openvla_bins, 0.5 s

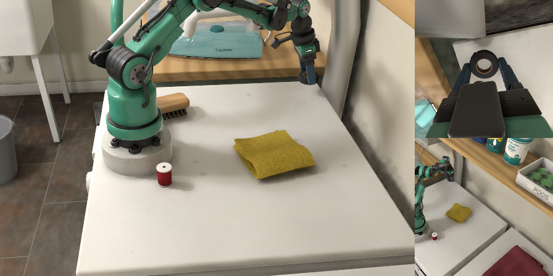R 256 -162 1155, 24 78 58, 11 57 -82, 51. Camera 1428, 1 -82 -57

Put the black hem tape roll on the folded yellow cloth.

89 152 61 128 128 127 137
